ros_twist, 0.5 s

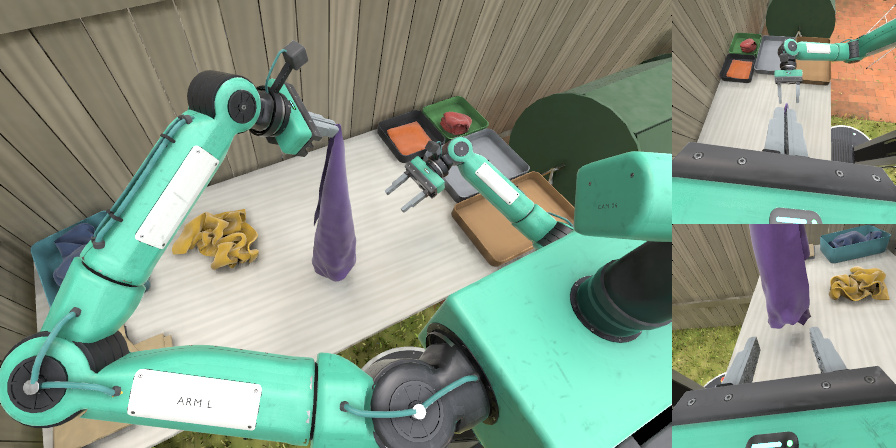R 517 -73 265, -12 92 -37, 99 13 0, 60. L 499 148 627, 12 -78 -62, -99 -1 -17, 2. Base. Camera 73 354 1067, 47 -25 -85, -44 -90 2

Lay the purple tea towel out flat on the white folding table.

right_twist: {linear: {x: 0.018, y: -0.020, z: -0.035}, angular: {x: 0.00, y: 0.01, z: 0.11}}
right_gripper: {position: 0.060}
left_twist: {linear: {x: -0.014, y: -0.015, z: 0.002}, angular: {x: 0.00, y: 0.00, z: -0.46}}
left_gripper: {position: 0.000}
cmd_vel: {linear: {x: 0.000, y: 0.000}, angular: {z: 0.000}}
